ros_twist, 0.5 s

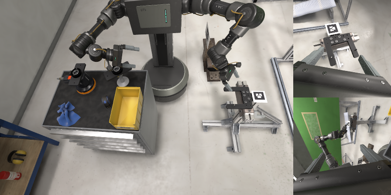R 514 -67 1072, -14 92 -37, 20 -34 -92, 110. L 463 527 754, 30 57 -76, 89 -46 0, 110. Camera 1118 170 1772, -45 -18 -87, -11 98 -15

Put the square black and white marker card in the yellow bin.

right_twist: {linear: {x: 0.000, y: 0.000, z: 0.000}, angular: {x: 0.00, y: 0.00, z: 0.00}}
right_gripper: {position: 0.110}
left_twist: {linear: {x: 0.000, y: 0.043, z: 0.018}, angular: {x: -0.02, y: -0.04, z: -0.04}}
left_gripper: {position: 0.110}
